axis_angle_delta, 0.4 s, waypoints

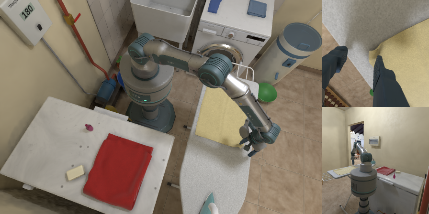R 271 679 86, -1 0 -100, -71 -70 1, 60. Camera 620 270 1092, -38 -10 -92, -31 95 2

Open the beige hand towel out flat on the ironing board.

position: -1.0 -1.2 -1.9; rotation: 0.87 -0.48 -0.12 0.1
